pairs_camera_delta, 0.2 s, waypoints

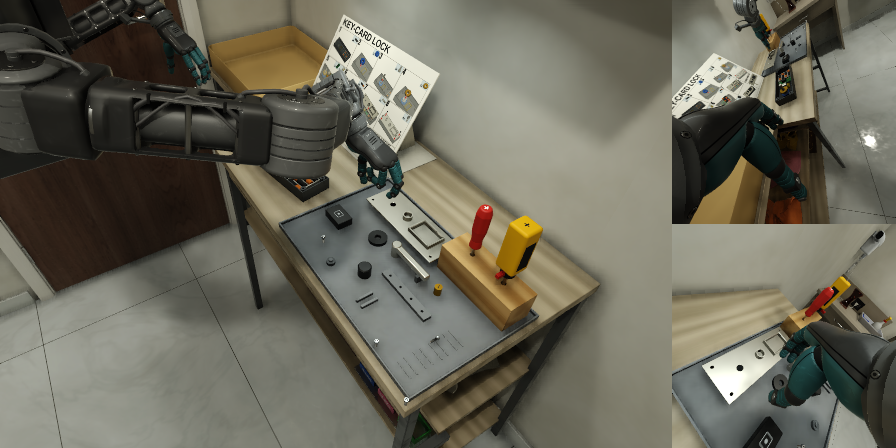R 93 -87 1023, 1 71 70, 81 41 -42, 56, tips 15 11 124, 24 82 125, 6 82 125, -10 40 66. L -427 -423 1312, 0 70 71, -84 -39 39, 96, tips 15 12 123, 21 -106 124, 4 -106 125, -13 -107 122. Base. Camera 783, -1 -71 -71

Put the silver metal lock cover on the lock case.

R: position x=+35 y=+15 z=+3 rotation rx=+0.0 ry=+7.1 rz=+6.4 grip=-1 thumb thumb_x=+0 thumb_y=+0 thumb_z=+0 index index_x=+0 index_y=+0 index_z=+0 middle middle_x=+0 middle_y=+0 middle_z=+0 ring ring_x=+0 ring_y=+0 ring_z=+0 | L: position x=+0 y=-1 z=+0 | base forward=+0 left=+0 turn_left=+0.0
